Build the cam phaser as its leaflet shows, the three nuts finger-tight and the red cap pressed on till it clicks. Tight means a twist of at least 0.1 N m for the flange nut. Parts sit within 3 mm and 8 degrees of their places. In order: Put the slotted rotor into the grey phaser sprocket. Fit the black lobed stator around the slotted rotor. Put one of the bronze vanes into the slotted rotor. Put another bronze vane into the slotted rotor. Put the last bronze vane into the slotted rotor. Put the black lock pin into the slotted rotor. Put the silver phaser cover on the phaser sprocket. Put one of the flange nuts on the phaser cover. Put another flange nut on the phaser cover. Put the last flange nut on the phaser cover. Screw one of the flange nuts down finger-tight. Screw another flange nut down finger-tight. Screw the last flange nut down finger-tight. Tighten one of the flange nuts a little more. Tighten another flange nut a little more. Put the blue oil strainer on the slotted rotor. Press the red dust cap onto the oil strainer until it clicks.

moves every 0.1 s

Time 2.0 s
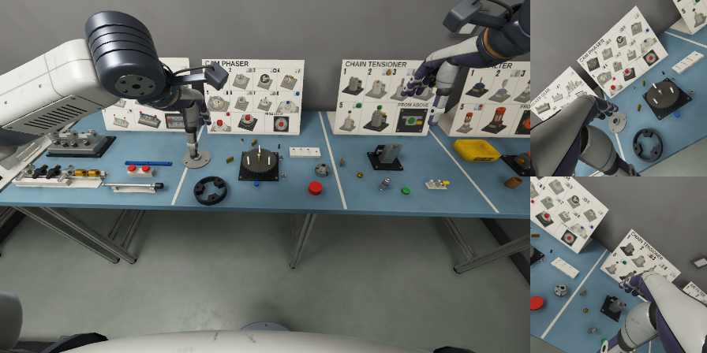C549 R582555348500600500503500600096t515488623i521606624m504606625r487607622l472604602e621500251 L462571341500600500497500400096t515512623i521394624m504394625r487393622l472396602e383548297 E502549

hold
B500505500
B500517500
B500533501
B500547501
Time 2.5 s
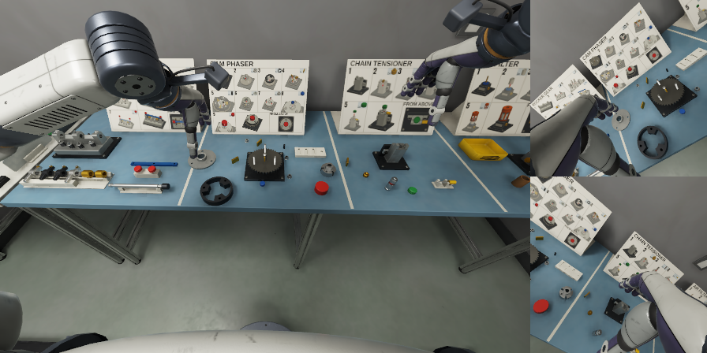C549 R582556348499600500503500600096t515488623i521606624m504606625r487607622l472604602e622500251 L461571341499600500497500400096t515512623i521394624m504394625r487393622l472396602e384548297 E502549

B500554501
B500555501
B500550501
B500539500
B500522500
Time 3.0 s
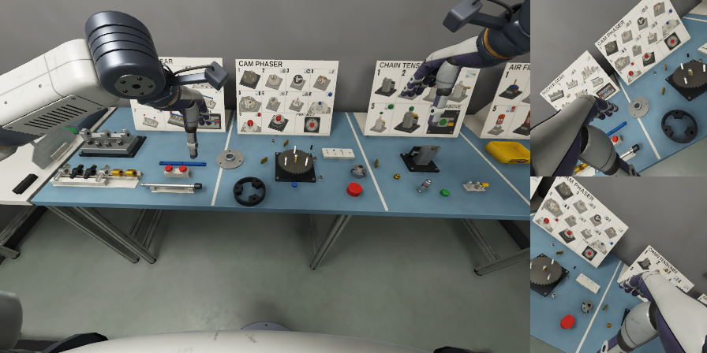C549 R582555348500600500503500600096t515488623i521606624m504606625r487607622l472604602e623500251 L462571341501600500497500400096t515512623i521394624m504394625r487393622l472396602e386548296 E502549

hold
hold
hold
hold
hold
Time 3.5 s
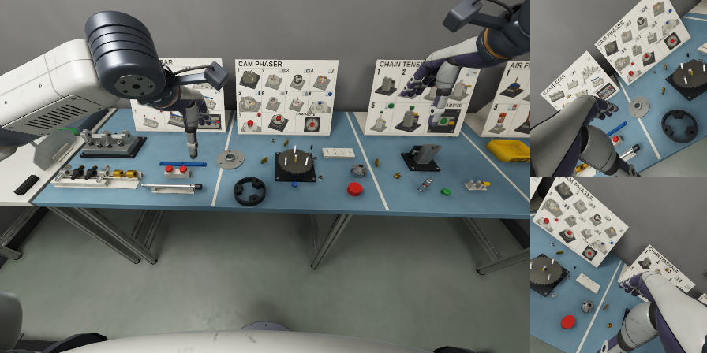C549 R582556348500600500503500600096t515488623i521606624m504606625r487607622l472604602e620500251 L461571341500600500497500400096t515512623i521394624m504394625r487393622l472396602e383548297 E502549

hold
hold
hold
hold
hold
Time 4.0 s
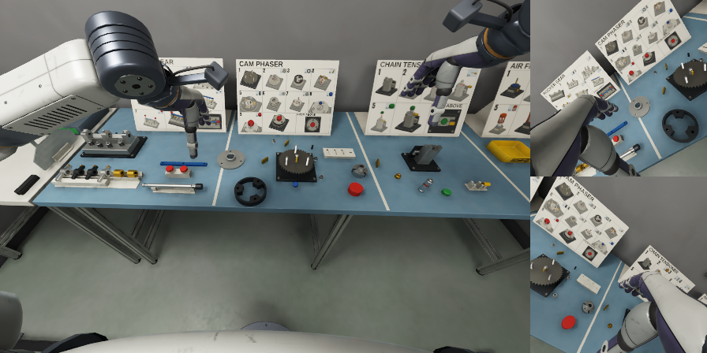C549 R582556348500600500503500600096t515488623i521606624m504606625r487607622l472604602e621500251 L462571341500600500497500400096t515512623i521394624m504394625r487393622l472396602e383548297 E502549

hold
B500500508
B500500523
B500500541
B500500555
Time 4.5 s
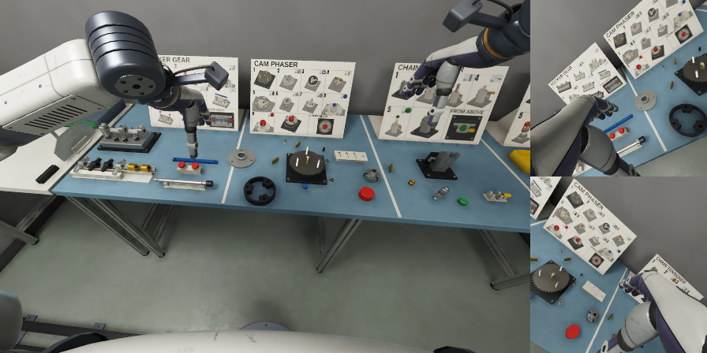C549 R582556348500600500503500600096t515488623i521606624m504606625r487607622l472604602e621500248 L461571341500600500497500400096t515512623i521394624m504394625r487393622l472396602e385548299 E502549

B500500564
B500500568
B500500567
B500500559
B500500548
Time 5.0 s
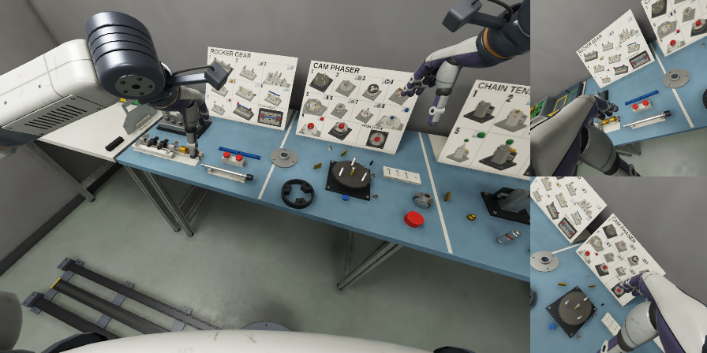C549 R582555348500600500503500600096t515488623i521606624m504606625r487607622l472604602e622500249 L462571341500600500497500400096t515512623i521394624m504394625r487393622l472396602e385548299 E502549

B500500531
B500500513
hold
hold
hold
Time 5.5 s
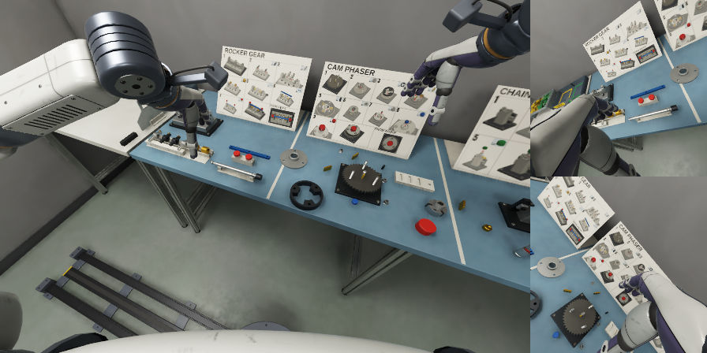C549 R582556348500600500503500600096t515488623i521606624m504606625r487607622l472604602e621500251 L462571341500600500497500400096t515512623i521394624m504394625r487393622l472396602e383548297 E502549

hold
hold
E492499
E468497
E435493
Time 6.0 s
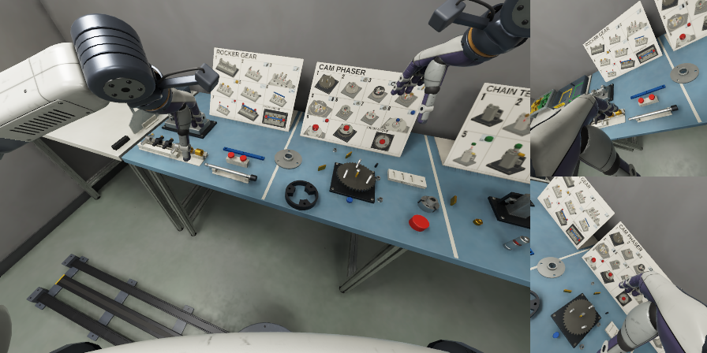C548 R574556353500600500497500600096t515488623i521606624m504606625r487607622l472604602e619500258 L454571338500600500503500400096t515512623i521394624m504394625r487393622l472396602e379548289 E498549

E407490
E395489
E403490
E432493
hold
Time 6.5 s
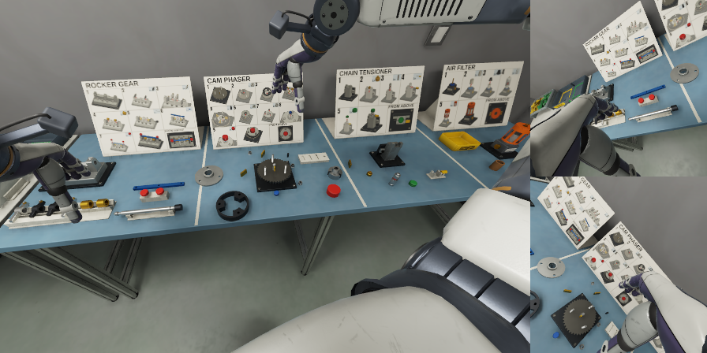C545 R510557373500600500452500588096t515488623i521606624m504606625r487607622l472604602e593501309 L410572306500600500548500412096t515512623i521394624m504394625r487393622l472396602e365549228 E471546

hold
hold
hold
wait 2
L493496490
L484493479
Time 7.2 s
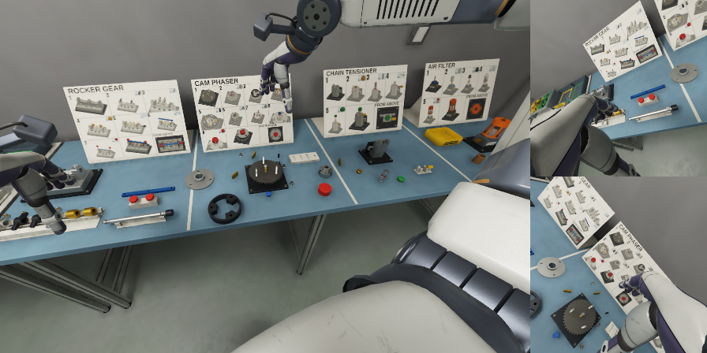C545 R506557373500600500450500586096t515488623i521606624m504606625r487607622l472604602e590502311 L407572302500600500551500414096t515512623i521394624m504394625r487393622l472396602e365549222 E469546

L475489468
L470486461
L468485459
L468485458
L468485458
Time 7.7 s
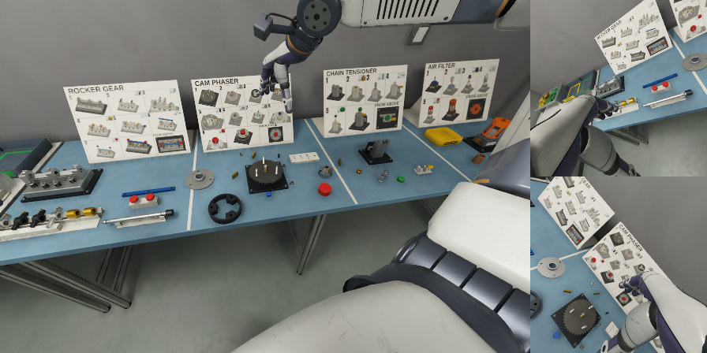C545 R506557374500600500449500586096t515488623i521606624m504606625r487607622l472604602e591502312 L392565283500600500551500414096t515512623i521394624m504394625r487393622l472396602e363549196 E469546

L468485458
L468485458
L469486460
L471487463
L474488468
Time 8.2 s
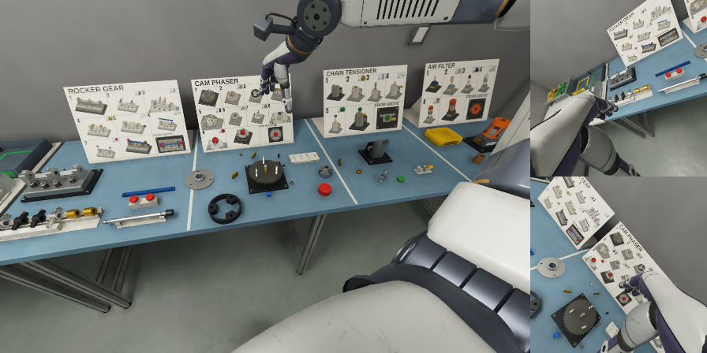C545 R506557374500600500449500586096t515488623i521606624m504606625r487607622l472604602e591502312 L375557262500600500551500414096t515512623i521394624m504394625r487393622l472396602e370549170 E469546

L478490473
L483493479
L491496488
hold
hold
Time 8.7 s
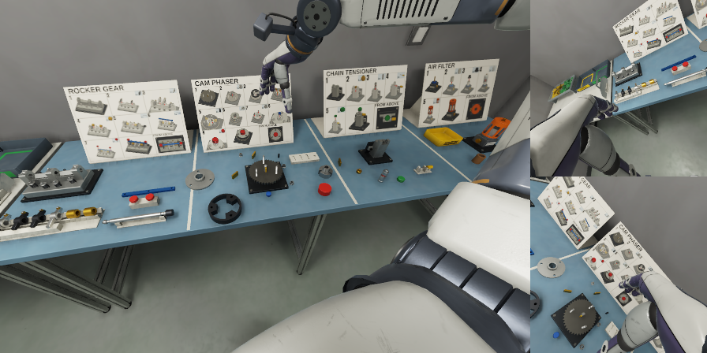C545 R506557374500600500450500586096t515488623i521606624m504606625r487607622l472604602e590502312 L368554253500600500551500414096t515512623i521394624m504394625r487393622l472396602e374549161 E469546

hold
hold
hold
R501499500
R504499502500501500500 L500500500
R508497504501502500500
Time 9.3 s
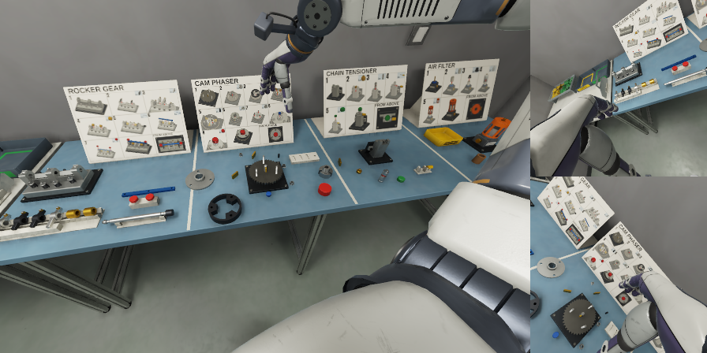C545 R506557374500600500450500587096t515488623i521606624m504606625r487607622l472604602e591502312 L368554253500600500551500414096t515512623i521394624m504394625r487393622l472396602e374549161 E469546

R513495505502503500500
R518494506502504500500e509500491
R522493507502505500500e510499489
R526491508502505500500e512501488
R530491509503506500500e514503488
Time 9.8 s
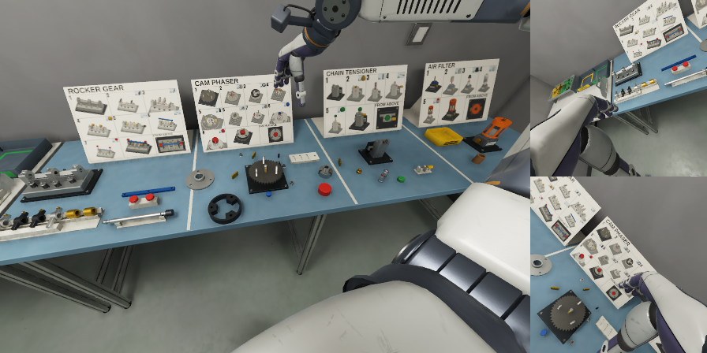C545 R516553377500600503456497590096t515488623i521606624m504606625r487607622l472604602e596502307 L368554253500600500551500414096t515512623i521394624m504394625r487393622l472396602e374549161 E469546

R534491510503507500500e516505487
R537491509503508500500e517506486
R539492508502508500500e518508485
R541493507502508501500e518510484
R543495506502509501500e519513483
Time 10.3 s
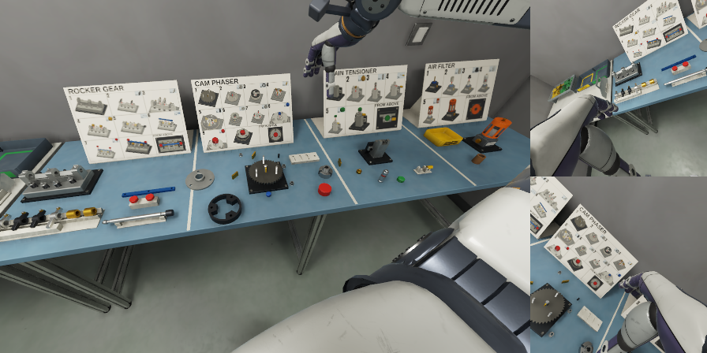C545 R535549382499600508469492595096t515488623i521606624m504606625r487607622l472604602e605507299 L368554253500600500551500414096t515512623i521394624m504394625r487393622l472396602e374549161 E469546

R544497505501509501500e519515484
R543500504501509502500e519517485
R542503503500508502500
R539506501499507502500
R537509501499507503500e516524490
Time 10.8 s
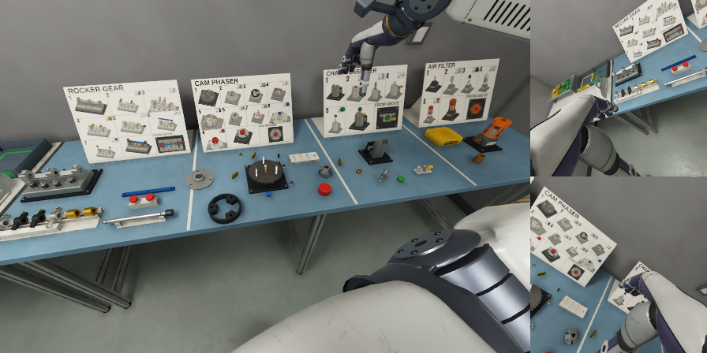C545 R557549384496600509484490598096t515488623i521606624m504606625r487607622l472604602e615516292 L368554253500600500551500414096t515512623i521394624m504394625r487393622l472396602e374549161 E469546

R533512501499507503500e516527492
R529515501498506503500e513527495
R525517500497504502500e511527497
R519518500497503502500e509528499
R514518502498502502500e507527502
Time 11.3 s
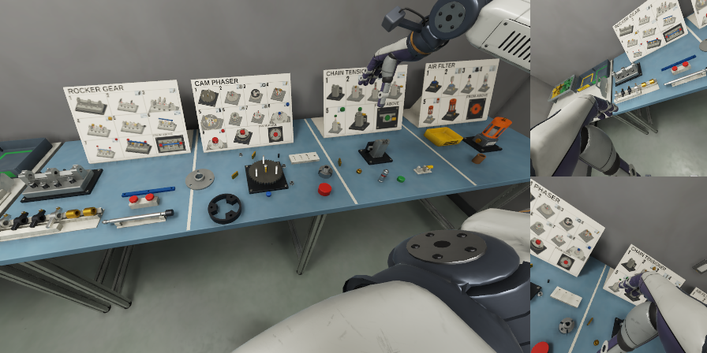C545 R572557384491599506494493600096t515488623i521606624m504606625r487607622l472604602e622530289 L368554253500600500551500414096t515512623i521394624m504394625r487393622l472396602e374549161 E469546

R509519502497501502500e505526504
R505518503497500502500e502525508
R501517504497500501500e500523510
R497515505498499500500e499523511
R493513505498498500500e497519513
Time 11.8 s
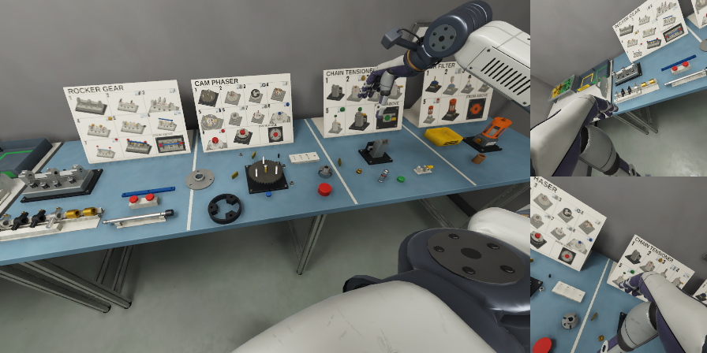C545 R574566385488599502494498600096t515488623i521606624m504606625r487607622l472604602e623543293 L368554253500600500551500414096t515512623i521394624m504394625r487393622l472396602e374549161 E469546

R491510505498497500500e496515513
R490508505499497499500e496513513
R489506505499497498500e495511514
R489504505499497498500e495508514
R489502506500497497500e494505513
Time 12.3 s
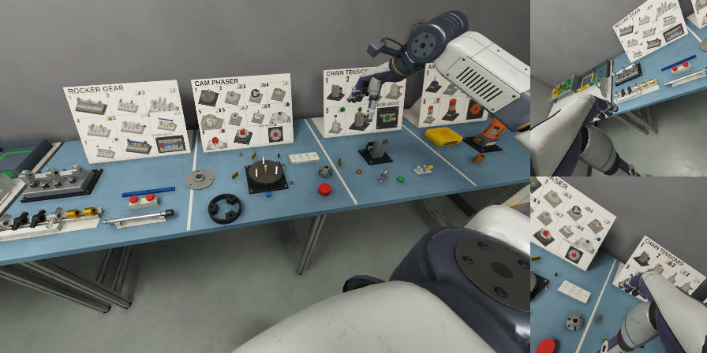C545 R568570388490600499489500599096t515488623i521606624m504606625r487607622l472604602e620550300 L368554253500600500551500414096t515512623i521394624m504394625r487393622l472396602e374549161 E469546

R489500505500497497500e494503513
R490499505500498497500e494502512
R491498504500498497500e495501510
R491497504501498497500e495500509
R493497503501498497500e495499507
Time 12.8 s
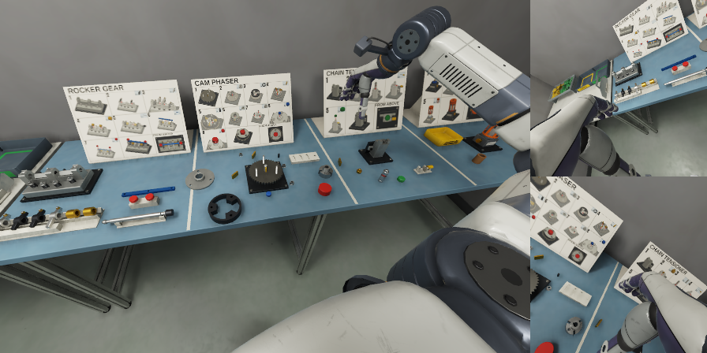C545 R564570390495600499485501599096t515488623i521606624m504606625r487607622l472604602e617550305 L368554253500600500551500414096t515512623i521394624m504394625r487393622l472396602e374549161 E469546

R494497503501498498500e496500507
R495497502500499498500e496500506
R496497502500499498500
R497497502
R498498501501499499500
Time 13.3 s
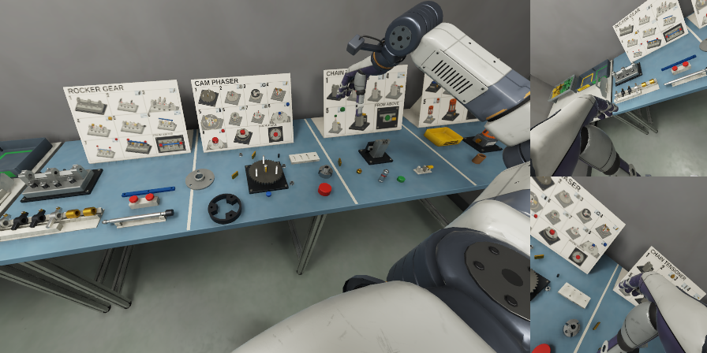C545 R561568392499600499482500598096t515488623i521606624m504606625r487607622l472604602e615550308 L368554253500600500551500414096t515512623i521394624m504394625r487393622l472396602e374549161 E469546

hold
hold
hold
hold
L500501500
R500504500e500504501 L500504500e500504500
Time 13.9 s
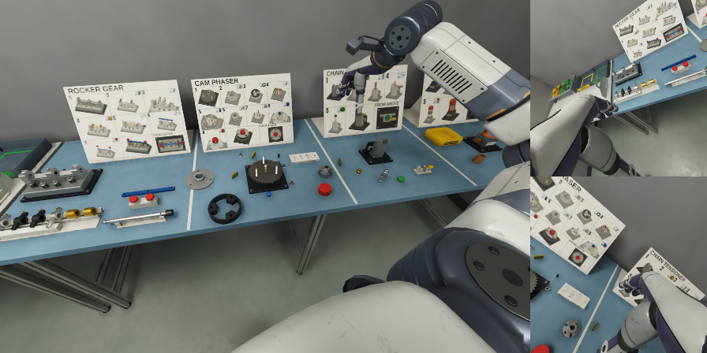C545 R561568392500600500482500598096t515488623i521606624m504606625r487607622l472604602e615550309 L368554253500600500551500414096t515512623i521394624m504394625r487393622l472396602e374549161 E469546

R500509500e499509501 L500509500e500509500
R500515500e499515501 L500515500e500515500
R500520500e500519500 L500519500e500520500
R500525500e500522499 L500524500e501522498
R500527500e501523499 L500527500e502523497
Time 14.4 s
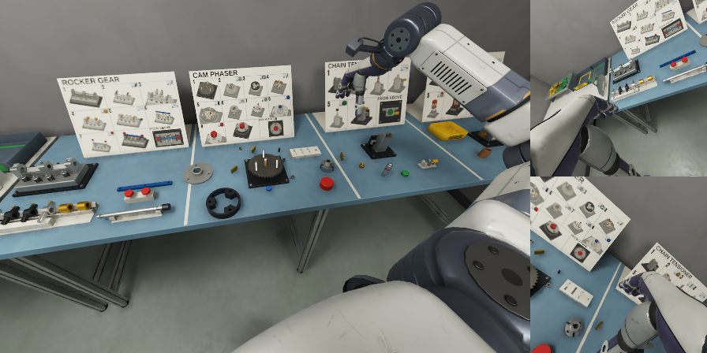C545 R561569392500600500482500598096t515488623i521606624m504606625r487607622l472604602e615549308 L368555253500600500551500414096t515512623i521394624m504394625r487393622l472396602e374548161 E469546

R500526500e500523500 L500527500e501523497
R500523500e500522500 L500522500e500523500
R500522500e500522501 L500522500e500522500
R500522500e499522501 L500522500e500522500
R500522500e499522501 L500523500e500522500
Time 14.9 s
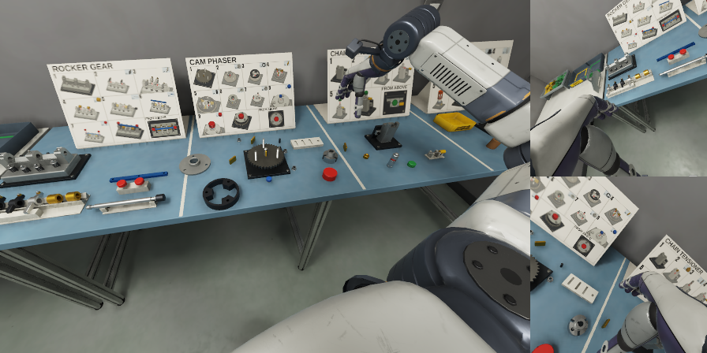C545 R561569392500600500482500598096t515488623i521606624m504606625r487607622l472604602e616549308 L368556253500600500551500414096t515512623i521394624m504394625r487393622l472396602e375548160 E469546

R500522500e500522501 L500522500e500523500
R500522500e500522501 L500522500e500522500
R500522500e500522501 L500522500e500522500
R500522500e499522501 L500522500e500523501
R500522500e500522501 L500522500e500523500
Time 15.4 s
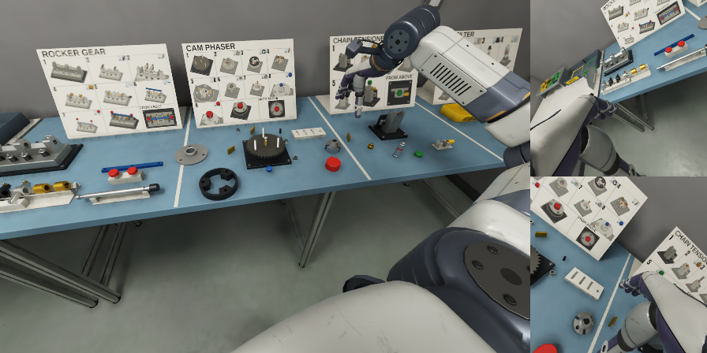C545 R561569392500600500482500598096t515488623i521606624m504606625r487607622l472604602e616549308 L368556253500600500551500414096t515512623i521394624m504394625r487393622l472396602e375548160 E469546

R500523500e500522501 L500523500e500523500
R500522500e500522501 L500522500e500522500
R500522500e500522501 L500522500e500522500
R500521500e499522501 L500522500e500522500
R500519500e499521501 L500518500e499522502
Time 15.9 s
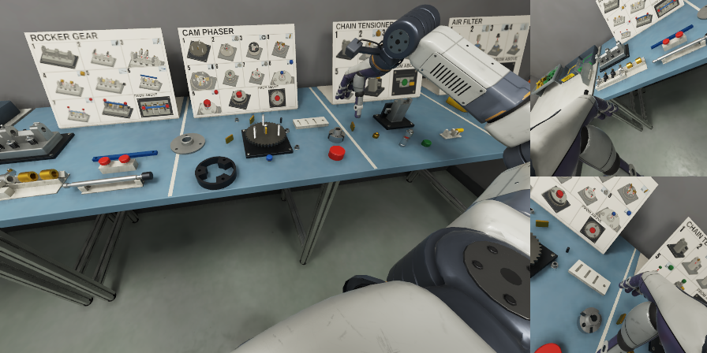C545 R561569392500600500482500598096t515488623i521606624m504606625r487607622l472604602e615550308 L368556253500600500551500414096t515512623i521394624m504394625r487393622l472396602e375549160 E469546

R500515500e498521502 L500514500e497521504
R500510500e499515502 L500510500e498515503
hold
hold
L500500500
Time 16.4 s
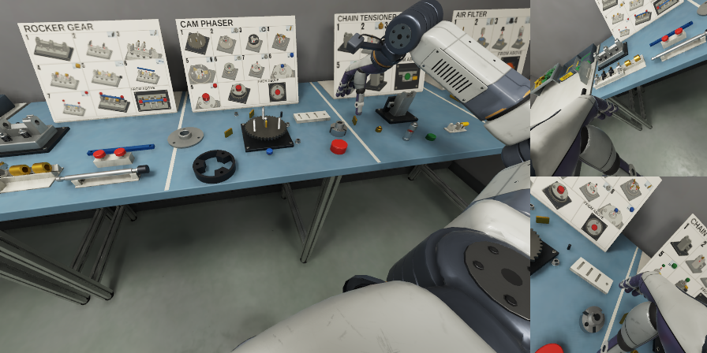C545 R561567392500600500482500598096t515488623i521606624m504606625r487607622l472604602e615550309 L368554253500600500551500414096t515512623i521394624m504394625r487393622l472396602e374549161 E469546

hold
hold
hold
Ri499500500m500491500r500498500
Ri497500500m500470494r500475500l501490505
Ri495500500m501447474r501445484l504460505
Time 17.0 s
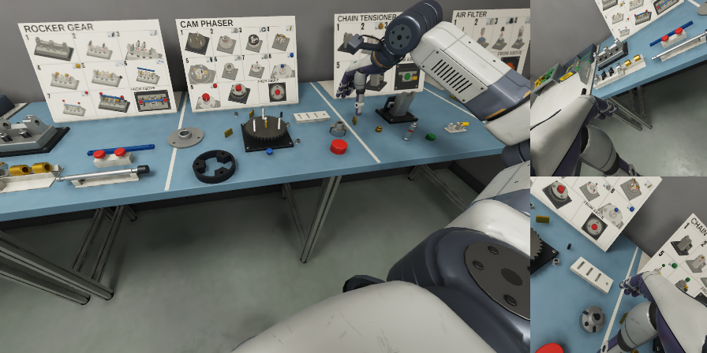C545 R561568392500600500482500598096t515488623i520606624m504595625r487600622l472603603e615550309 L368554253500600500551500414096t515512623i521394624m504394625r487393622l472396602e374549161 E469546

Ri495500500m502449453r502440459l507438484
Rm502469457r502461446l506447457
Rm501490474l503474456
Rl500497472
Rl500500492
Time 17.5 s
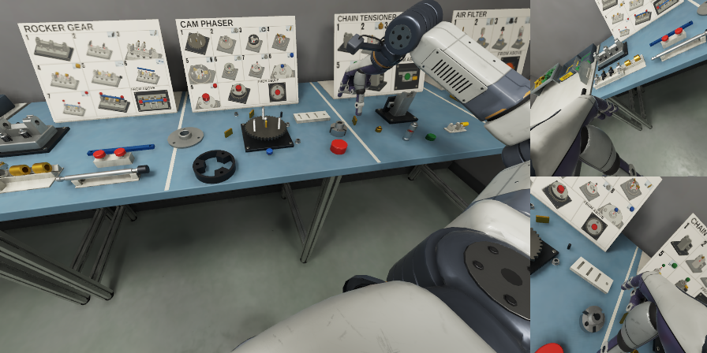C545 R561568392500600500482500598072t515488623i515605624m506544575r490541567l478538564e615550309 L368554253500600500551500414096t515512623i521394624m504394625r487393622l472396602e374549161 E469546

Rl501500498
R500502500t500508502i500486502l501500498
R499506501t500512501i500483498r500500499
R499510501t500512501i500485496
R499513501t500510498i500488486
